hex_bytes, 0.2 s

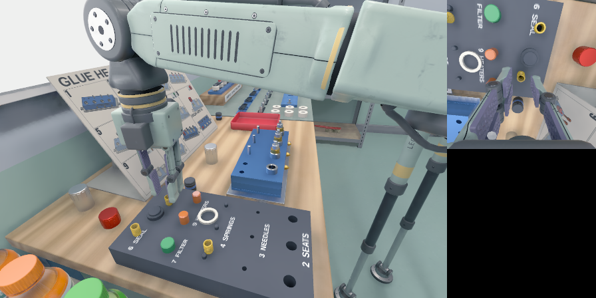R -119 235 300, 0 100 0, -98 0 19, 27. Base. Camera 277, -3 48 88, 100 6 0

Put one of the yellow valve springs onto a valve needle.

7FE7FE89C800800800C63800800800
